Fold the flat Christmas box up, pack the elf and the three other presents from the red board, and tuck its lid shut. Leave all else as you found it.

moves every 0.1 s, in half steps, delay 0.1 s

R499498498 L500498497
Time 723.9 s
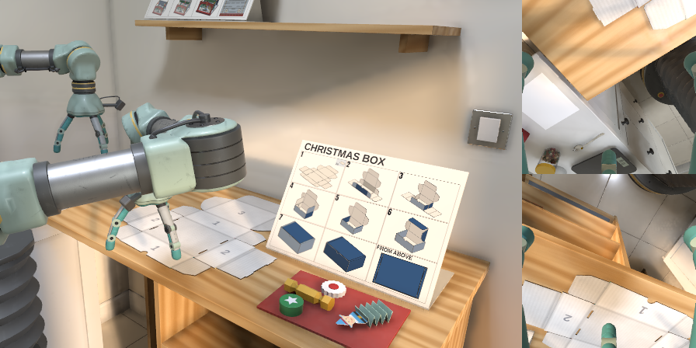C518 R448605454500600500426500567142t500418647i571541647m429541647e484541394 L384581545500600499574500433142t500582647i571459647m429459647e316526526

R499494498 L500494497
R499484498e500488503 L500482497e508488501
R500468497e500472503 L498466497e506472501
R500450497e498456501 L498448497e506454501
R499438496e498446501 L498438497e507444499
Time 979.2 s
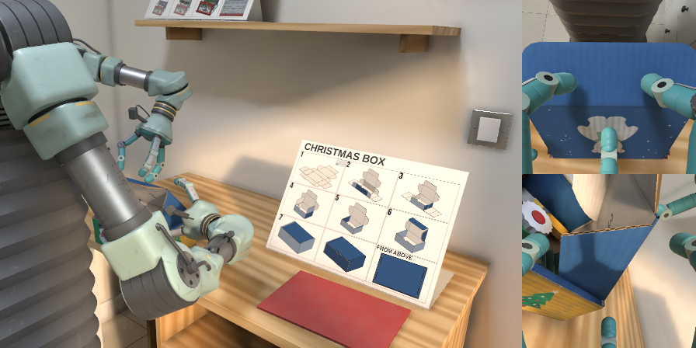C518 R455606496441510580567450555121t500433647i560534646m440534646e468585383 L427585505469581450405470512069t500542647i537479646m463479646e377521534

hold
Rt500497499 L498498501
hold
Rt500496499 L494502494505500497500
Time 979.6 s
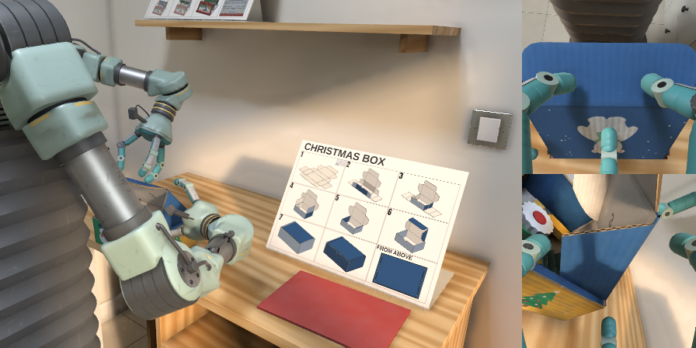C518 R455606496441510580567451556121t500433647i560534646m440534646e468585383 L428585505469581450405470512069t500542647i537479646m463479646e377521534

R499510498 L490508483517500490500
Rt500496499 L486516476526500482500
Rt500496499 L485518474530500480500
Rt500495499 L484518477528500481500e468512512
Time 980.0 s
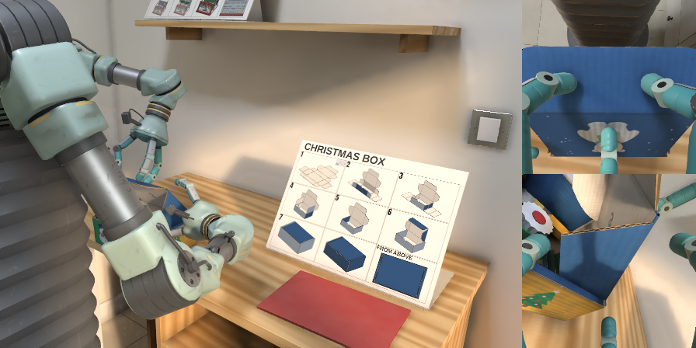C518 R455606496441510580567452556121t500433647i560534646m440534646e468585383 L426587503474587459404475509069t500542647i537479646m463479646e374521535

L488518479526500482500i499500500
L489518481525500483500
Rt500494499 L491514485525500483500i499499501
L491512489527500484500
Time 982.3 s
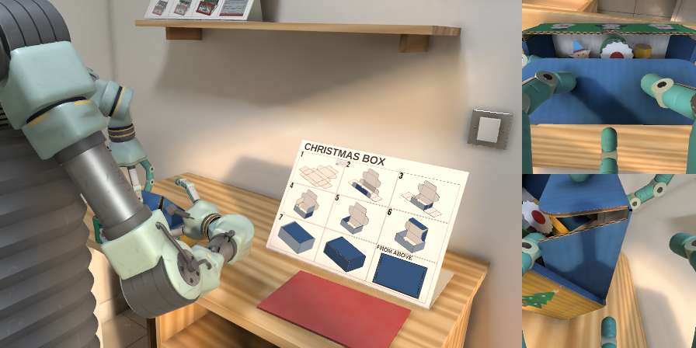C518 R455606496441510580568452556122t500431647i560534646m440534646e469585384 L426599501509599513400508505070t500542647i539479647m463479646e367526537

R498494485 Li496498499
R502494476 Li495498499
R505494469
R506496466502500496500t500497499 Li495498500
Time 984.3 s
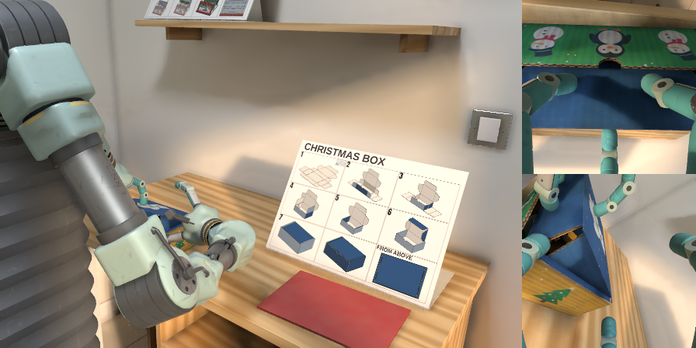C518 R456606490442509581568451555121t500432647i560534646m440534646e468584378 L424610499525589539403523508069t500542647i537479647m463479647e371539531

R502504496t500491498 L497498502496500505500
R506492494 L497496502484504512500i495500499
R516482481 L497492502474504518500
R532474460 L497490502468504521500
R542470445 L495492499467500522500
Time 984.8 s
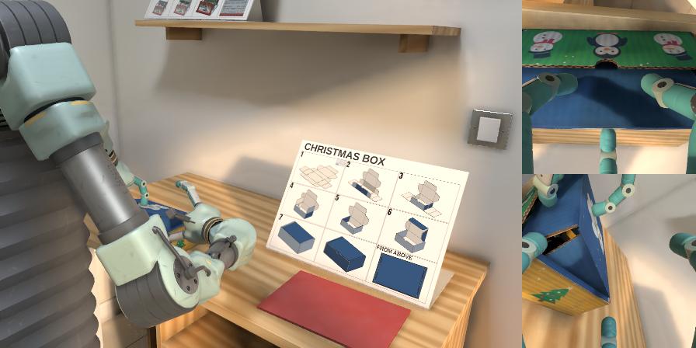C518 R457605490442510581567450555125t500427646i560534646m440534646e469584377 L424610499521592532402519509069t500542647i536479647m463477646e369537533

R545468438t500505501 L495494496467500522500i498500500
R545466438t500507501 L494500494464500522500i502500500m502502500
R546462440t500506501 L495504496464500522500i504500500m503503500
R544460441t500503501 L495510496464500522500
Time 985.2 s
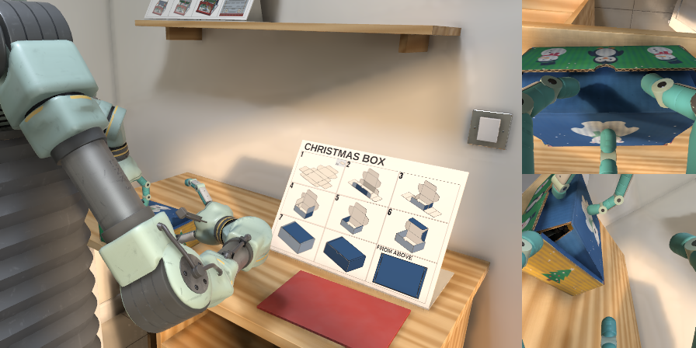C518 R465600480442511581566449555124t500428646i560534646m440534646e473579369 L423609498508599514401508507068t500542647i533479646m461477646e367534535

R544460441 L497516495466500521500m504504500
R544460441 L497518495473500516500
R544460441 L497512495483500510500m504503500
R534466452
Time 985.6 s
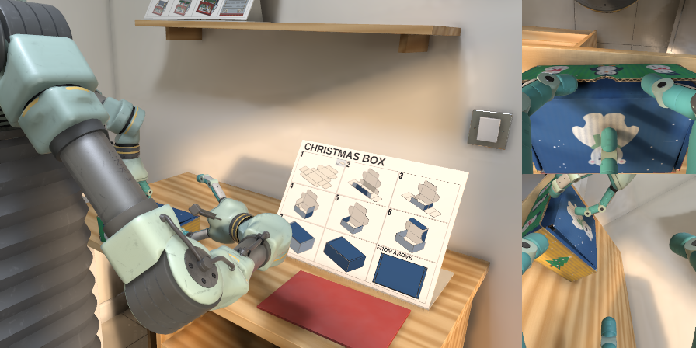C518 R473594470442511581566449555122t500431647i560534646m440534646e477572360 L423611497497600495400497506068t500542647i536479646m463479646e366535535

R519478470
hold
hold
Lm501500500
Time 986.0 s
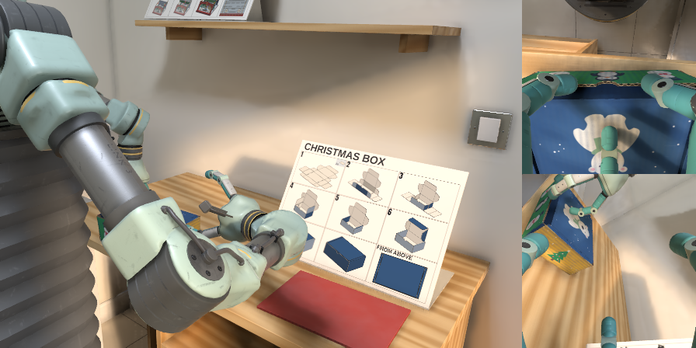C518 R478590464442511581566449555122t500431647i560534646m440534646e479568356 L423612497495600492400495506067t500542647i536479646m465480646e366535535

hold
Lm500499501
Lm499499501
L490478503
L481438511
L458412527t500508500i508496500m492495500
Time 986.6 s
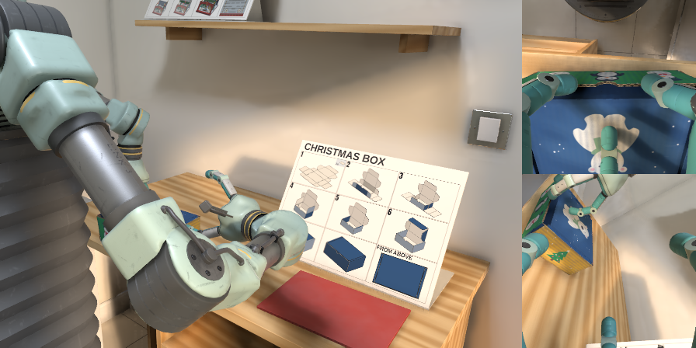C518 R478590464442511581566449555122t500431647i560534646m440534646e479568356 L422611497494599492400495506067t500543647i536479646m464480647e366535535

L429416545
R497496499 L403436560
L388452569t500510500i509494500m490494499
L384458574t500507500i506496501m494496500e366470525
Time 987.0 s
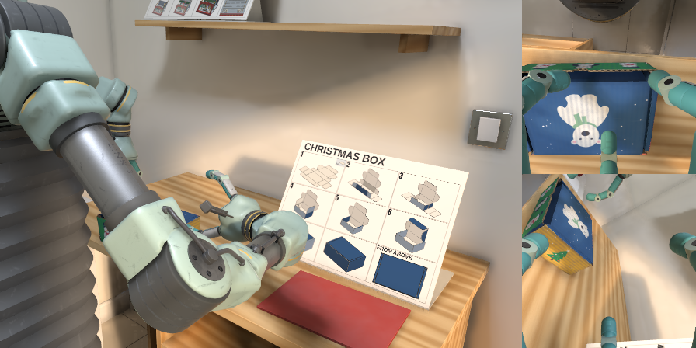C518 R478590464442511580566449555122t500431647i560534646m440534646e479568356 L410597505495600492400495506084t500550647i544475646m457475647e350522543

L384462574t500513500i511493500m488493500
L386462575t500505500i505497500m495497500
L385462573t500511500i510495500m490495500
L407468558t500514500i512494500m489494500
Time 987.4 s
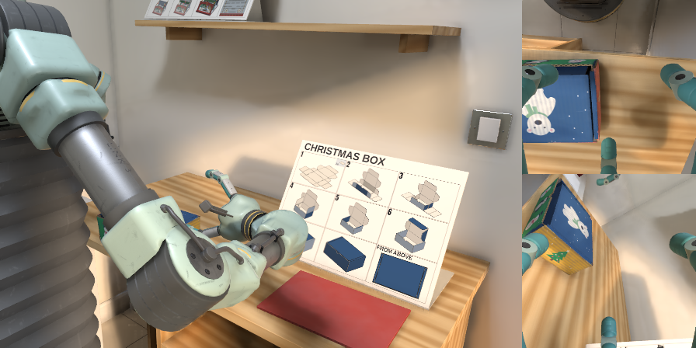C518 R478590464442511581566449555122t500431647i560534646m440534646e480568356 L393592516495600492400496506107t500562647i553469647m447469647e332518545

L441480533t500512500
hold
Lt500500499
Lt500499500
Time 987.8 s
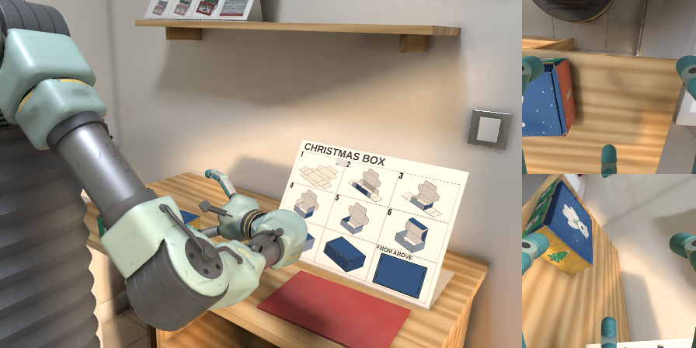C518 R478590464442511581566449555122t500431647i560534646m440534646e480568356 L381588524495600492400496506132t500576647i564463647m436463647e317515544

hold
L497498499
hold
hold
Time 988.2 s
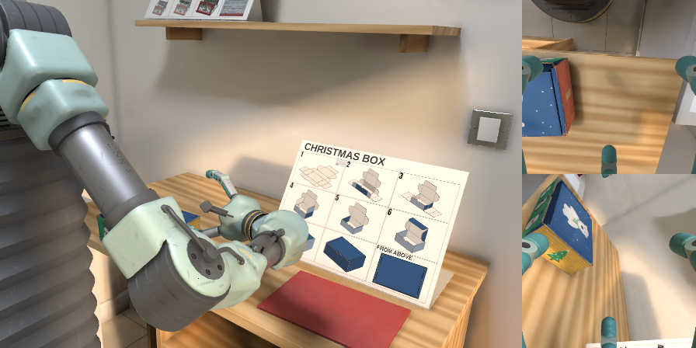C518 R478590464442511580566449555122t500431647i560534646m440534646e480568356 L381588524494599492400495506132t500575647i565463647m436463647e317515544

hold
hold
hold
hold
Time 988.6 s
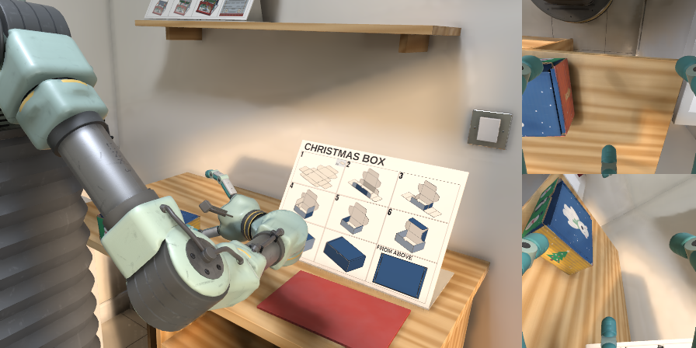C518 R478590464442511580566449555122t500431647i560534646m440534646e480568356 L381588524494600492400495506132t500575647i565463647m436463647e317515544

hold
hold
hold
hold
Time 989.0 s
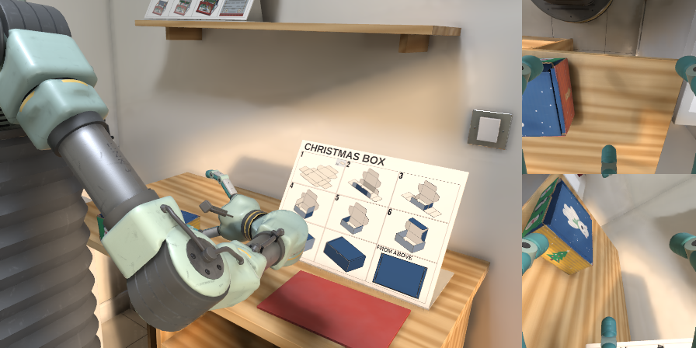C518 R478590464442511581566449555122t500431647i560534646m440534646e480568356 L381588524494599492400495506132t500575647i565463647m436463647e317515544

done
